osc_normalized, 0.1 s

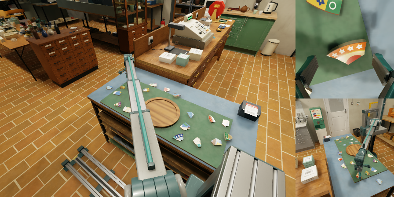R 768 -673 846, 0 0 -100, 95 -30 0, 96. Base. Camera 4 103 1601, 43 -60 -68, -81 -59 0

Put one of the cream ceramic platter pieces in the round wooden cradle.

[0.008, -0.002, -0.026, 0.000, 0.000, 0.000, -1.00, 0.000, 0.000, 0.000]
